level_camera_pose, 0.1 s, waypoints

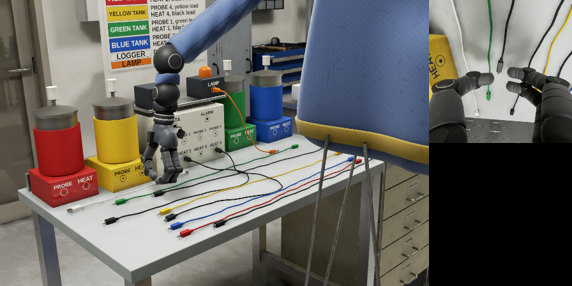R -186 527 1394, -14 98 -10, 67 2 -74, 23, tips 0 -23 159, 15 21 160, -15 22 160. Base. Camera 575, -1 28 96, 100 3 0
R454632599486598490567502426023t500500500i500500500m500500500 B500500500

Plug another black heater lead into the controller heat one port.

R454634599486598490568502427022m500500501
